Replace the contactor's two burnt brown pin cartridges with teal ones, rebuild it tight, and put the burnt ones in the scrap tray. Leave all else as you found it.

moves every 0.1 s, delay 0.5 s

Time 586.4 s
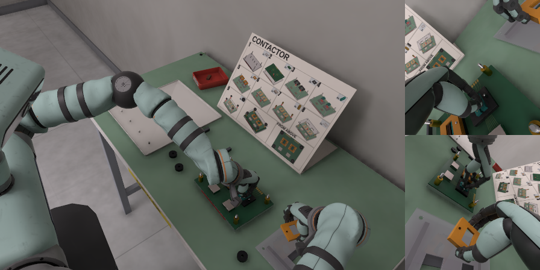C544 R555679352499600500471500596039t512513604i518564605m504565605e514639279 L529686383499600501418500443000t513465603i514456604m505463560e451614409

R491496507500509500500 L499479501t500518501i498482501m500500504
R489495509500512499500 L496472502t500517501i499483501m500499504
R487496510500514499500 L488478510500502500500i499489501m500500502
R486498512500515500500 L482487519500505500500t500505500m500500502
R487499514500515500500 L479494525499506500500
R488499514501514500500 L478497527499506500500
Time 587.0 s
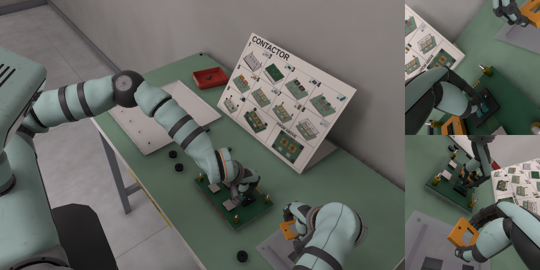C544 R554679353499600500477500597039t512513604i518564605m504565605e513639276 L530684383499600501418499443000t513470603i514451604m505464559e451612410

R489498513501514500500 L477498528500506500500
R489497512500515500500 L477498527500506501500e481494529
R488497512500515500500 L477497527500506501500
R487498513500515500500 L476497528500507501500
R487498514500515500500 L477498527500507501500
